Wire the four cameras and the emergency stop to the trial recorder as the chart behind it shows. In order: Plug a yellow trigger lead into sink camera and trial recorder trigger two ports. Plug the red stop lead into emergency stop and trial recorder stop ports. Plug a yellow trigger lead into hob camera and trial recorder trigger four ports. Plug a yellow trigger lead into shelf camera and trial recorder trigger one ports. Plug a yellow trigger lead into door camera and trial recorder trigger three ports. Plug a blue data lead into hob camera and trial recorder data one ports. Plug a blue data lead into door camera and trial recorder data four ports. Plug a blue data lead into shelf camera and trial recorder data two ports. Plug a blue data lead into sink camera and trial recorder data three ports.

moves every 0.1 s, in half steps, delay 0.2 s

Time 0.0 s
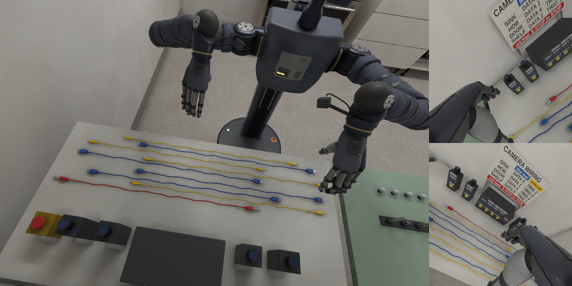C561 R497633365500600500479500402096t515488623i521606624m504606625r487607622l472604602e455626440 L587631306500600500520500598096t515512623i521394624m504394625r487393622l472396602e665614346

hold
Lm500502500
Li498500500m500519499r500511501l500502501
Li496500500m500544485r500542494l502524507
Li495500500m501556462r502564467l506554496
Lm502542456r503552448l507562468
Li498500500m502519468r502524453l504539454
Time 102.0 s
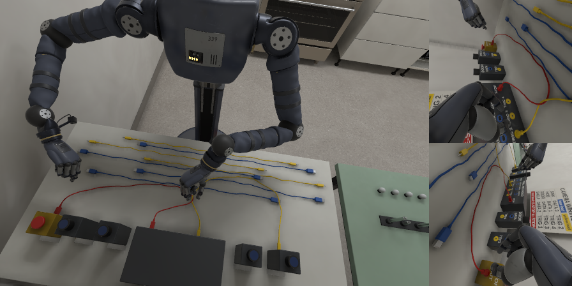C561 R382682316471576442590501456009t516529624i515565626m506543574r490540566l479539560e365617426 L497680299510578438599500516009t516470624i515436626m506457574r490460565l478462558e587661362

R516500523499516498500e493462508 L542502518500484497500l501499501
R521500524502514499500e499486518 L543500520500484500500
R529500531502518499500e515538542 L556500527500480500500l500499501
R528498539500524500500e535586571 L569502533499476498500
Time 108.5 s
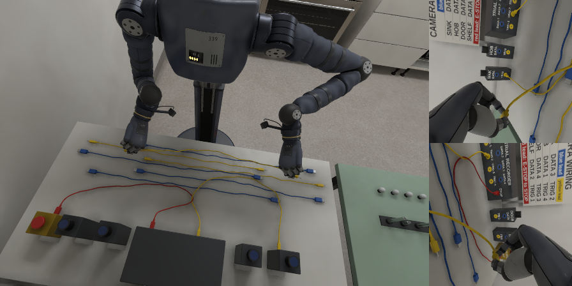C561 R433672336437576484525500403000t517536624i516557626m506545563r490543556l478541551e428676427 L582671316556576467552500586000t515464625i516443625m506455563r490457556l478458551e635619396

R552478437499464498500t502517494i503482494 L452482451498536501500t502483494i503517494
R549484439499464498500t502519493i504480492 L452488451498536501500t502482493i503518493
R546492442499464498500 L454494454500536503500
R543498444499464498500 L457500455501538502500
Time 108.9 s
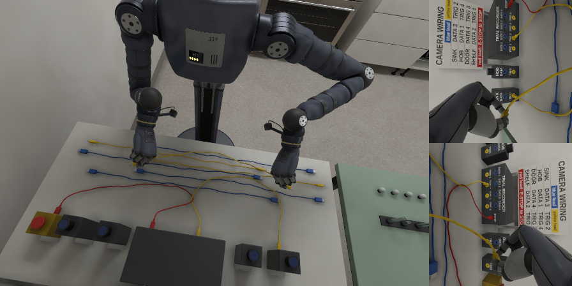C561 R446666321444576468550500413000t516537624i516557626m506545563r490543556l478541551e428676409 L571665304545576453573499569000t515464624i516443625m506455563r490457556l478458551e633621388

R541504448500462497500t504518493i495480491 L460508458500538500500
R539510449502462499500t508516494i493480491 L461512459498536501500
R538516451499464498500t511516494 L465518461500536503500
R537524453499464498500t512516494i499479491 L468524462501536502500
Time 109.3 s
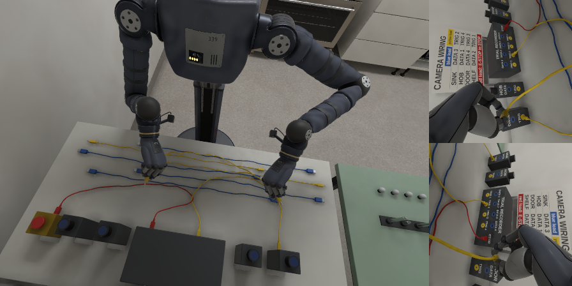C561 R456665308455576454572500430000t511540623i525554626m506545563r490543556l478541551e426674398 L561664294530576443589499546000t515463624i516443626m506455563r490457556l478458551e630625381

R532532457499464498500 L469532463500536500500
R530536457499464498500i501480491 L470538465500536500500
R527546459500462497500t503518493i502481492 L471546466500536500500
R524556459500464497500e482486481 L473554465498536501500
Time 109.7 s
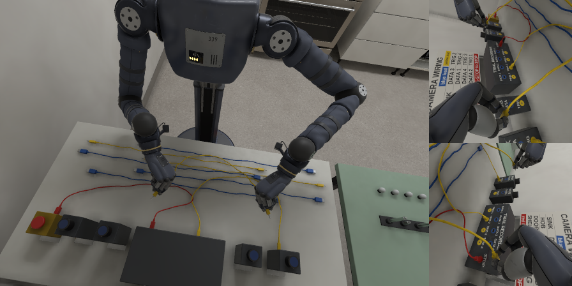C561 R466670296471576442590501456000t520537624i516556626m506545563r490543556l478541551e421670390 L552671284512577437598499517000t515463624i516443626m506455563r490457556l478458551e626629372

R522572460500466497500t499519493i503482493e489490483 L476566466498534501500
R519582462499470498500e494490482 L479578466500530500500
R511588466500482500500e504496489 L484586469500518500500t502488496i502513495
R505588471 L488582474t502490497i502511496
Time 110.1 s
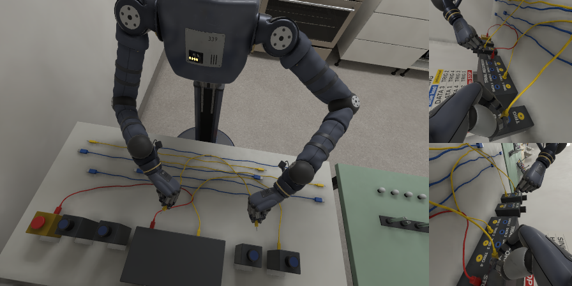C561 R472681288486577437598500478000t521537624i516556626m506545563r490543556l478541551e418668386 L547682277497576436600500495000t515463624i516443626m506455563r490457556l478458551e620633366

R501570479t499518493 L492566481500502500500t502488496i502513495
R499548486499500498500 L496544485t502485495i502515494
R499524493 L498520491t502483494i503516493
Rt497513496i502486495 L499506498t502489496i502511496
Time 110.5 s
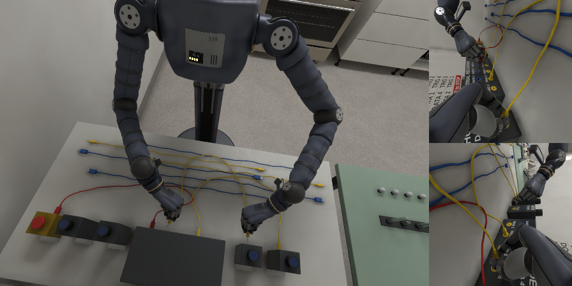C561 R474698281491577437599500486000t520537624i516557626m506545563r490543556l478541551e420667383 L544699271491577436599500486000t515464624i516443626m506455563r490457556l478458551e611643362

Rt497508497i502491497 Lt501492498i501508498
R498500501t497508497
hold
Rt500509497i501490497
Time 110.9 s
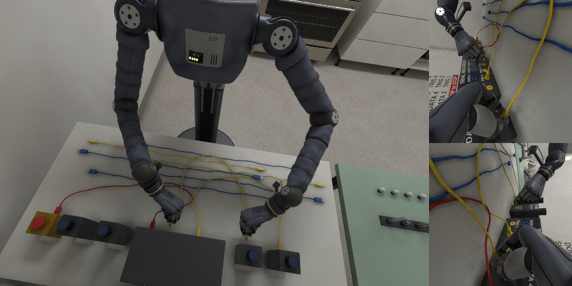C561 R474701280491576436599500486000t517536624i516557626m506545563r490543556l478541551e421667383 L544702270491577436599500486000t515464624i516443626m506455563r490457556l478458551e609644361

hold
hold
hold
R501500494 L499496496t502491497i502509496
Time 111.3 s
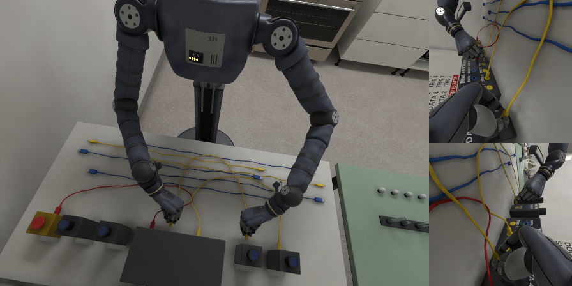C561 R473701280491576436599500486000t516536624i516557626m506545563r490543556l478541551e421667383 L544702270491577436599500486000t515464624i516443626m506455563r490457556l478458551e609644361

R500498490t501510497i502489496 L497496492503500500500i502510496
R500498490 L495496491t501490497
R499500493 L497498492i501509497
R499500493 L498500494
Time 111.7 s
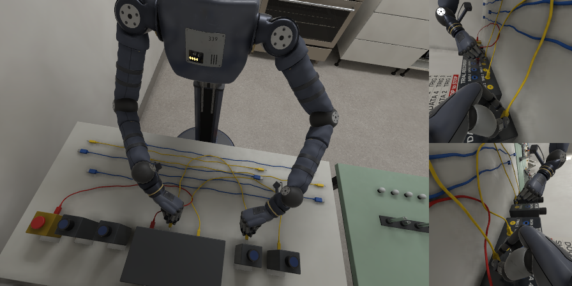C561 R473701279491576436599500486000t516536624i516557626m506545563r490543556l478541551e421667382 L543701269491577437599500486000t516464624i516443625m506455563r490457556l478458551e608644360

R499500493 L499500493
R498500491 L500500490
R497500492 L500498490
R495498494
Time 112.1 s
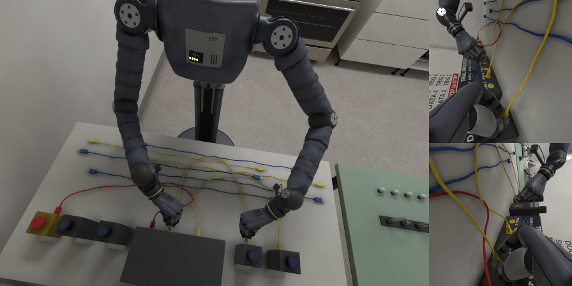C561 R473701277491576436599500486000t516536624i516557626m506545563r490543556l478541551e421666381 L543701268491577437599500486000t515464624i516443625m506455563r490457556l478458551e607644359

Rt501513496i502488496 Lt501489496i502511496
Rt501515495i502486495 Lt501486495i502514495
R498502497t501517494i502484494 Lt502484494i503515494
Rt502521492i503478491 Lt502479492i504521491
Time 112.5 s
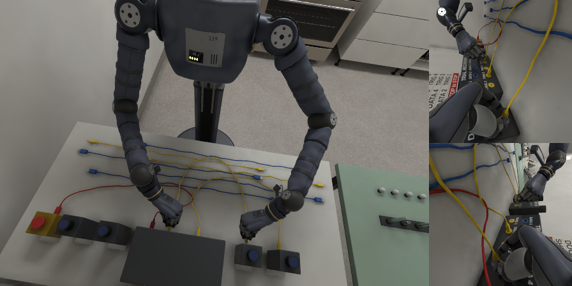C561 R473701276491577436599500486000t516536624i516557626m506545563r490543556l478541551e421666380 L543701267491577437599500486000t515464624i516443625m506455563r490457556l478458551e607645359

Rt504532484i507467483m500500501l500500501 Lt504469485i506531483m500500501r500500501
Rt505537480i507463478 L499502496t505464481i508535479
Rt504533483i503465480m500501500 Li508535479r500499500
R499500496t506536480i507462477m500500499
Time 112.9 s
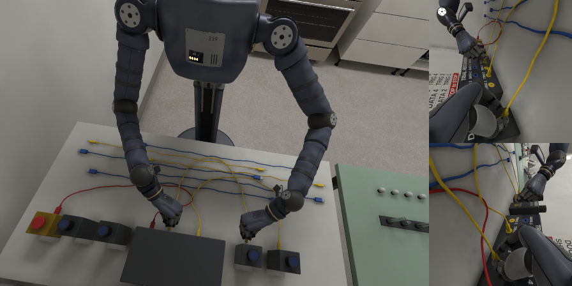C561 R473701276491576436599500486000t516537624i520556626m506545563r490543556l478541551e421666380 L543701267491577437599500486000t515463624i516443625m506455563r490457556l478458551e607645359

R498500494 L501502494m500500499
R497500492 L499502493
R494500489500496500500t507535481l500500499 L500502487499504498500
R492500483500492500500 L501502484499506498500
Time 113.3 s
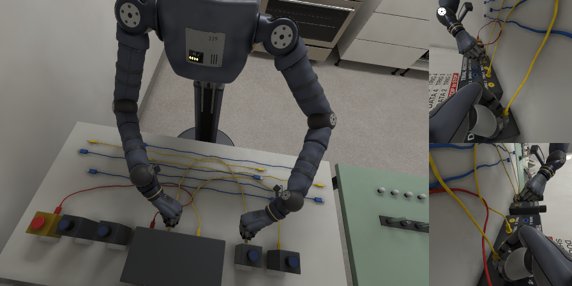C561 R473701276491577436599500486000t515538623i516557626m506545563r490543556l478542551e421666380 L543701267491577437599500486000t516462624i516443625m507455563r490457556l478458551e606645358

R490502480500492500500 L501502482500508500500
R491502482498492501500 L502502480500508500500
R490502480498492501500 L503500478500508500500
R489502476500494500500 L500502474498508501500
